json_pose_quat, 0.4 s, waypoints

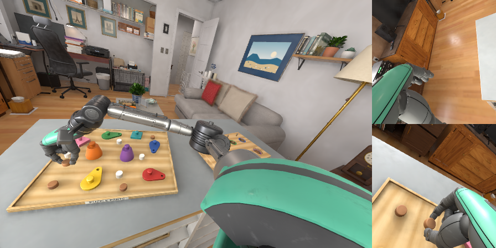R 596 -128 50, 1 0 -100, 74 67 1, 8, tips 15 30 124, 15 62 126, 6 44 70, -10 40 61, -21 40 55. L 448 221 385, 0 0 -100, -100 0 0, 96, tips 15 12 123, 21 -106 124, 4 -106 125, -13 -107 122, -28 -104 102. Base. Head -55 20. Camera 179 -76 415, 43 -77 -47, -79 -57 21
{"right": {"position": [0.596, -0.128, 0.050], "rotation": [0.004, 0.403, 0.915, 0.001], "gripper": 0.008, "thumb": [0.015, 0.030, 0.124], "index": [0.015, 0.062, 0.126], "middle": [0.006, 0.044, 0.070], "ring": [-0.010, 0.040, 0.061], "little": [-0.021, 0.040, 0.055]}, "left": {"position": [0.448, 0.221, 0.385], "rotation": [0.001, 0.707, -0.707, -0.001], "gripper": 0.096, "thumb": [0.015, 0.012, 0.123], "index": [0.021, -0.106, 0.124], "middle": [0.004, -0.106, 0.125], "ring": [-0.013, -0.107, 0.122], "little": [-0.028, -0.104, 0.102]}, "base": [0.000, 0.000, 0.000], "head": [-0.964, 0.354]}

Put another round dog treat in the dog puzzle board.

{"right": {"position": [0.531, -0.207, 0.066], "rotation": [0.006, 0.390, 0.921, 0.002], "gripper": 0.000, "thumb": [0.016, 0.038, 0.122], "index": [0.016, 0.054, 0.123], "middle": [0.006, 0.044, 0.065], "ring": [-0.010, 0.041, 0.057], "little": [-0.021, 0.041, 0.052]}, "left": {"position": [0.447, 0.220, 0.385]}}
